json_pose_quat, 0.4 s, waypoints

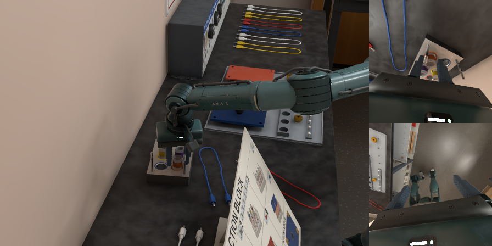R 382 -165 327, 0 0 -100, 0 -100 0, 110. L 214 736 58, 20 -5 -98, 20 98 0, 34. Base. Camera -882 1143 889, 79 -31 -52, -35 -94 2
{"right": {"position": [0.382, -0.165, 0.327], "rotation": [0.000, -1.000, 0.000, 0.000], "gripper": 0.110}, "left": {"position": [0.214, 0.736, 0.058], "rotation": [0.104, 0.100, 0.989, -0.012], "gripper": 0.034}, "base": [0.000, 0.000, 0.000]}

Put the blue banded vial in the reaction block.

{"left": {"position": [0.215, 0.733, 0.094], "rotation": [0.105, 0.104, 0.989, -0.013]}}
